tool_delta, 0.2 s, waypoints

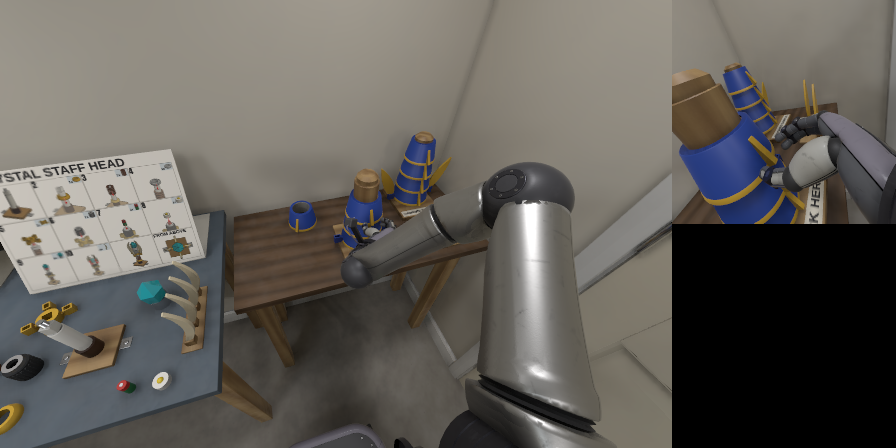R 103 480 463, -20 38 90, 98 1 21, 34, tips 13 16 104, 20 63 105, 5 62 105, -8 34 55. Base. Head -15 46. Camera 628, 0 72 69, 100 0 0

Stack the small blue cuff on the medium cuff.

R493499483500500500501t500500500i500500500m500500500r500500500
